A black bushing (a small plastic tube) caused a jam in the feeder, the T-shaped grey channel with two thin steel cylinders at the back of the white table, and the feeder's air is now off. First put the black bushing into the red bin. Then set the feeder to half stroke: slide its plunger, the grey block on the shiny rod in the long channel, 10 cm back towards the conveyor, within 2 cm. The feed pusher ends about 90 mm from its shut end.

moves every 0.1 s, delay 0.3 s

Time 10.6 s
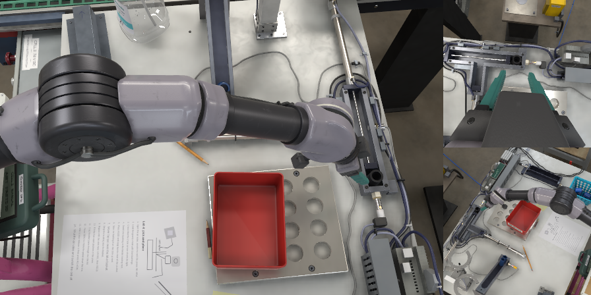C569 R576729328549587504509499400050e460629314

hold
hold
hold
hold
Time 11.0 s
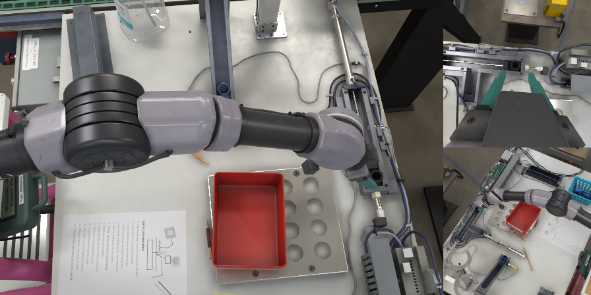C569 R583736328549587504509500400050e464639313

hold
R498497501
hold
hold
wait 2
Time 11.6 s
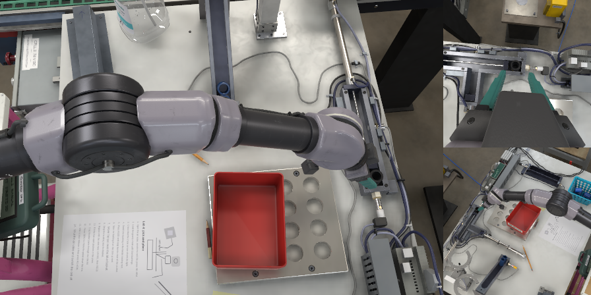C569 R582736328550587504509500400050e464638313

R503506502
R508514504
R512522505
R513522505
R512519504
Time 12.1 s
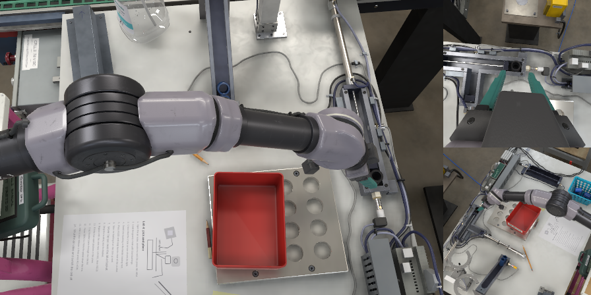C569 R583738329549587504509500400050e464639313

R509514503
R506510502
R504507501
R502502500
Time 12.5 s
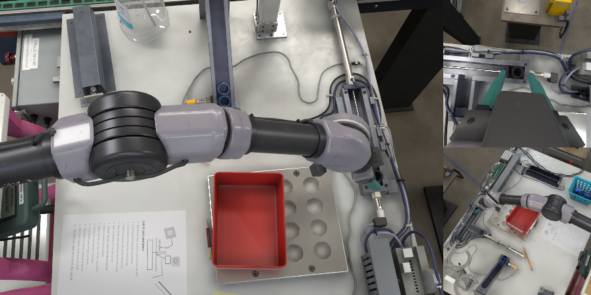C569 R589747330549587504509500400050e468653314

R500500500
hold
R499498500500500500460
R499498500500500500460
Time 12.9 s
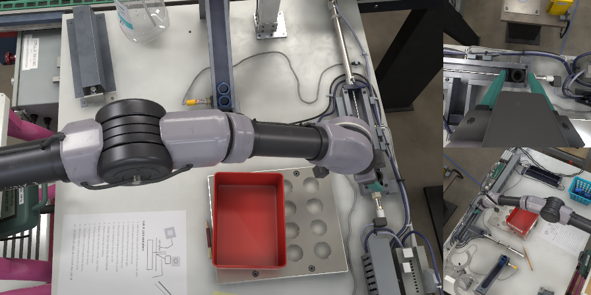C569 R591750330549587504509500400050e469659314

R499498500500500500460
R499499501
R499499501500500500460
R499499500499500500490
R499499500499500500490
R499499500500500500490
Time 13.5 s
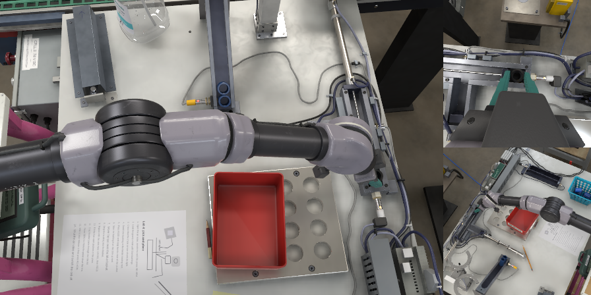C569 R591750330549587504509500400029e469659314

hold
hold
hold
hold
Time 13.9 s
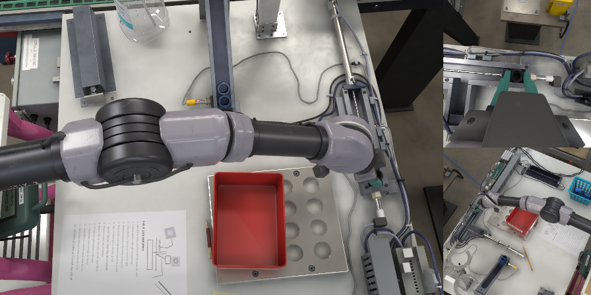C569 R591750330549587504509500400029e469659315

hold
R499490500
R498480500
R496469499
R492465498
R481462493
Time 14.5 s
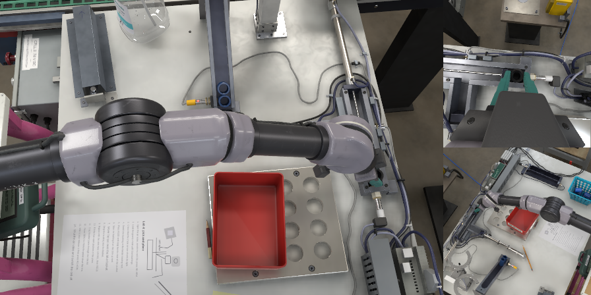C569 R591747330549587504509500400029e469658314

R468465488
R460468485500501500500
R457473485
R454478484
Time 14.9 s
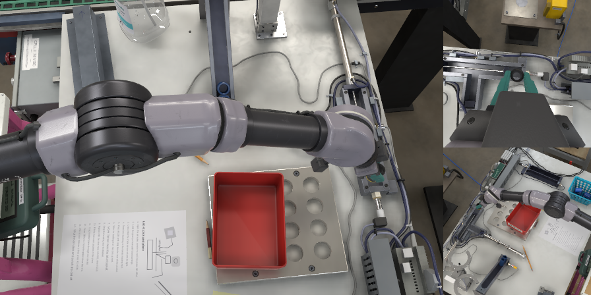C569 R587736329549587504509500400029e466644314

R452483482500501500500
R450491481
R450497481500501501500
R450499482500501501500
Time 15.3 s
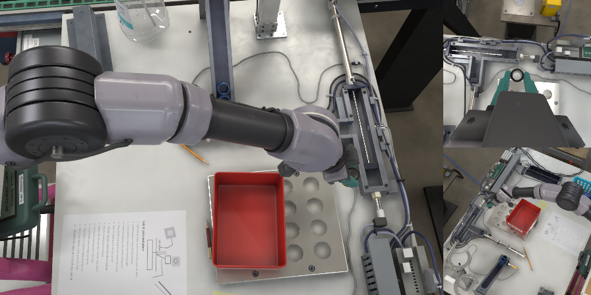C569 R567723322550586504508500400029e455619310

R449497483500502501500
R449498483
R449499483
R452500484499501500500
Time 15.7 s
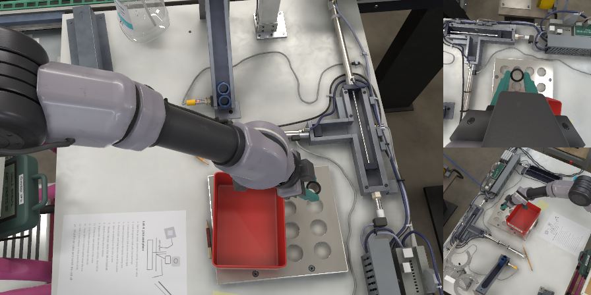C569 R546722314550586503506500400029e443604306

R457499486
R467500490500501501500
R477499491
R488499496
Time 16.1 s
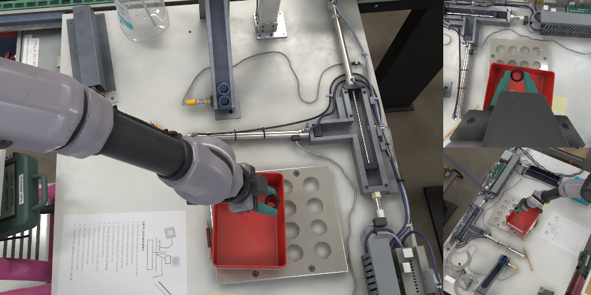C569 R528722308550586502504500400029e433593303

hold
R499499501
hold
R499500501
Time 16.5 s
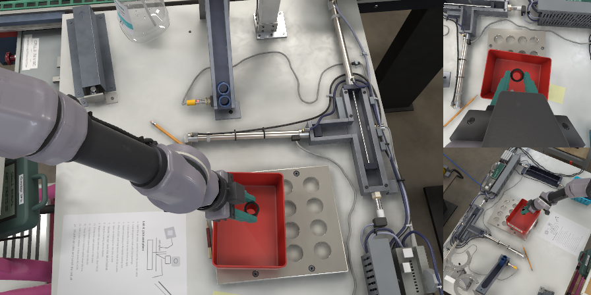C569 R518722304549587502504500400029e428589301

R499511501
R499524501
R499533501
R499535500
R498531499
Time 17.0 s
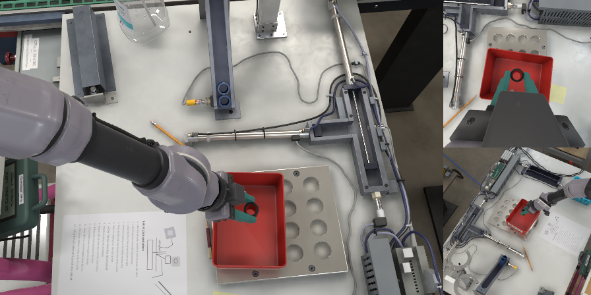C569 R518726305549587502504500400029e429590301

R498525500
R498518500
R499512501500500499519
R499506501
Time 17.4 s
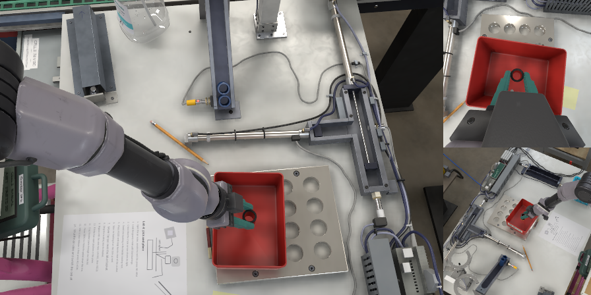C569 R517740304549587502504500400029e439598302

hold
hold
hold
hold
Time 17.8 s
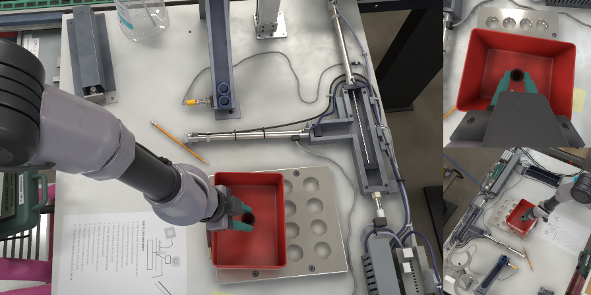C569 R517745305550587502504500400029e443602302

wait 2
R500485501
R502470501
R509459504
R519459508500500500460
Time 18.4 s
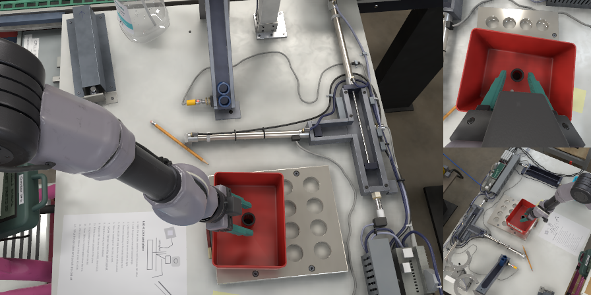C569 R517745305550587502504500400048e443603302

R533472515500499500460
R544489519500499501460
R551500521500499501500
R553502522500499499473
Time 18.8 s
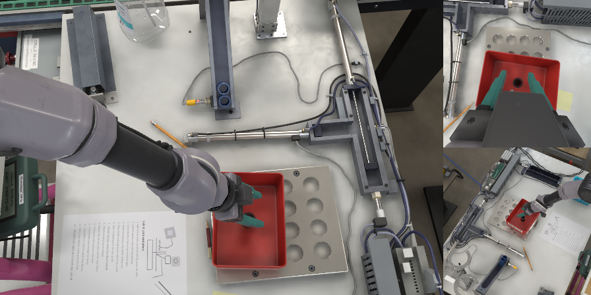C569 R524729307550586502504500400048e435595302

R551503522500498499500
R549503522
R550502522500499499500
R551502523500499499500
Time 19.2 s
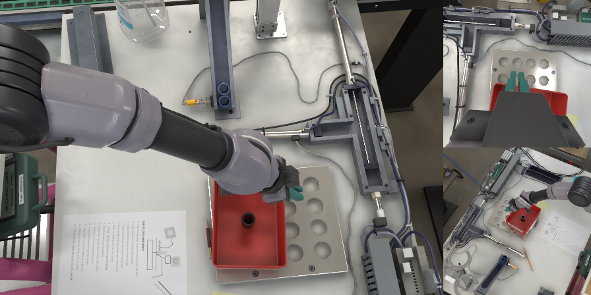C569 R545729315549587503505500400005e443604307

R551505521500498499500
R549509520
R546517517
R541524515
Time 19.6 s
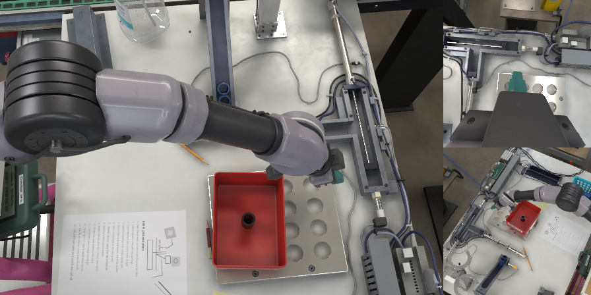C569 R564731323549587503507500400000e454619312

R530530509
R520530504
R512527501
R508523500
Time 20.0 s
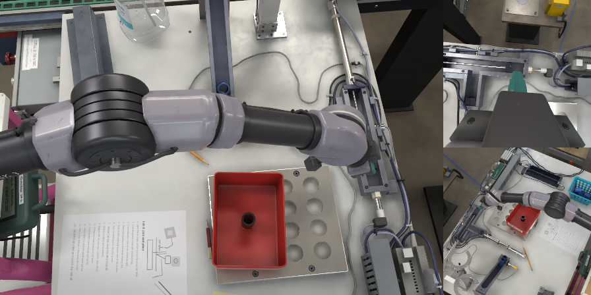C569 R586740331549587504508500400000e465642315

R505517500
R502512500
R500505500
hold
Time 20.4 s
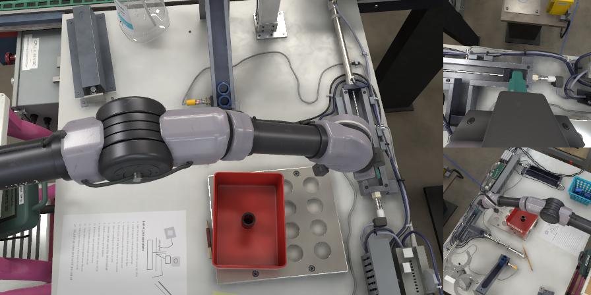C569 R591751331549587504508500400000e469660316

hold
hold
R499499505
R499499511
R497499518
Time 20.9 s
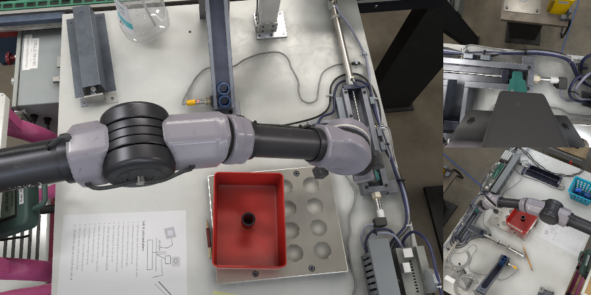C569 R592754331550587504508500400000e470664315

R496499522
R494499531
R493499537
R492498541
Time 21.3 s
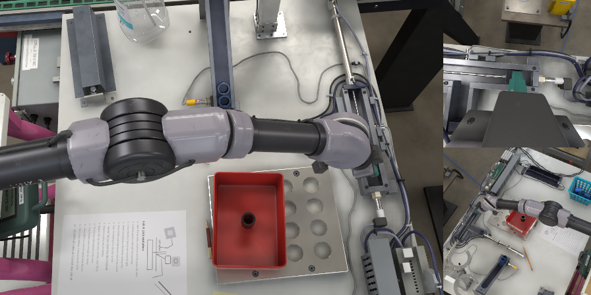C569 R591754335550587503508499400000e470665318

R491497544
R492497544
R492496543
R493497538
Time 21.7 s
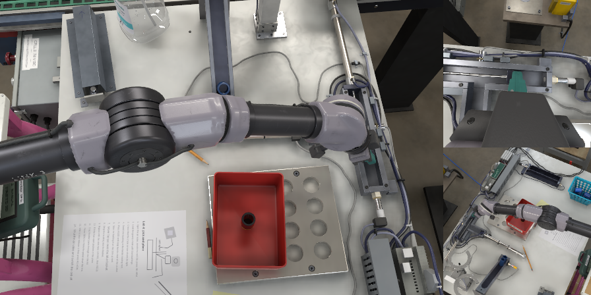C569 R591754343550587501507498400000e469667323

R494497532
R495497524
hold
hold
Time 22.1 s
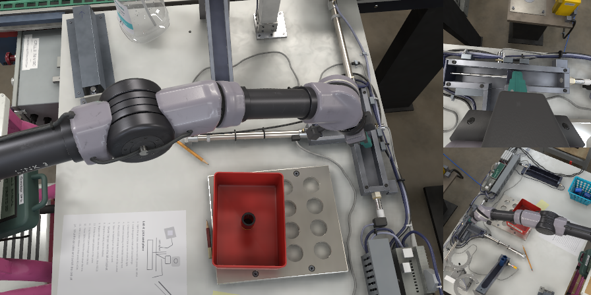C569 R590754353550587501507497400000e467671329

R497497508
hold
R497497504
hold
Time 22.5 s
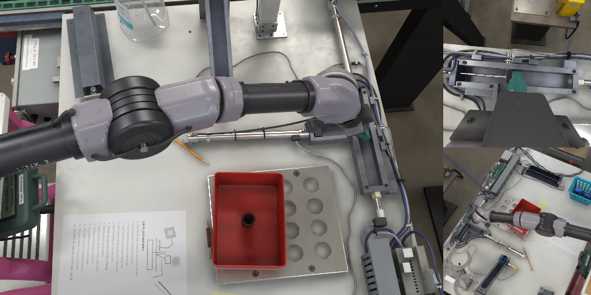C569 R589754357550587503508499400000e467672331

hold
hold
R495489500
R492480497500500500540
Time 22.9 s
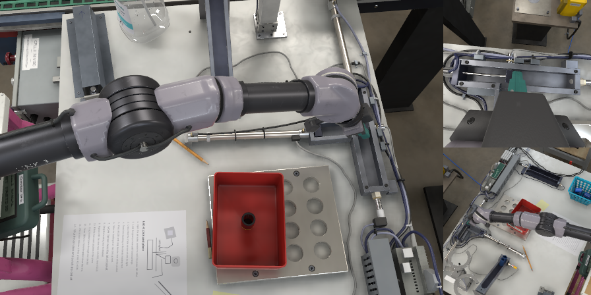C569 R589754358550587504508499400000e467672331

R489467496500500500540
R484462495500500501540
R478457495500500500540
R472458494500500500540
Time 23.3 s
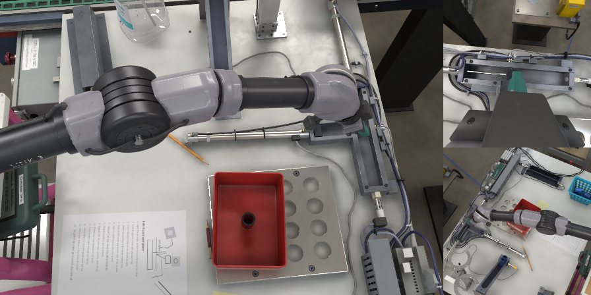C569 R587749357550586504508500400000e466665331

R471460495500500501540
R472463496500500501500
R477471497
R483478498
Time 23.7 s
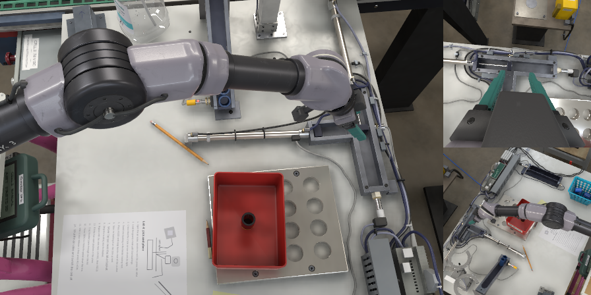C569 R579734355550586504508500400052e460640331

R491489499
R496495499
hold
hold
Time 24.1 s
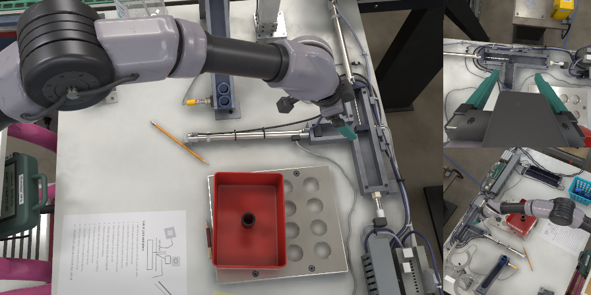C569 R570721354550587504508500400080e453624330

hold
hold
hold
hold
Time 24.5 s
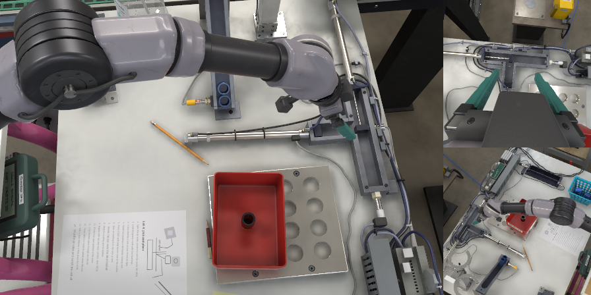C569 R569721354549587504508500400080e453623330

hold
hold
hold
hold
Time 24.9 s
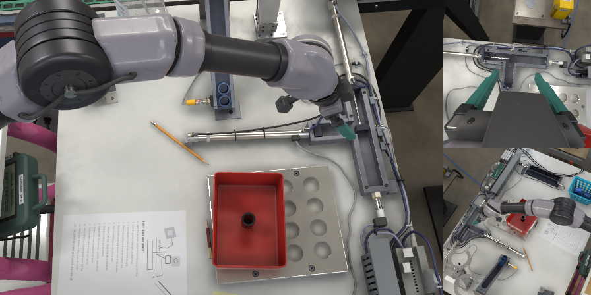C569 R569721354549587504508500400080e453623330

hold
hold
hold
hold
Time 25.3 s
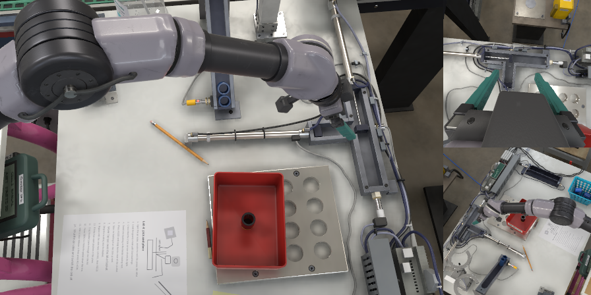C569 R569721354549587504508500400080e453623330

done
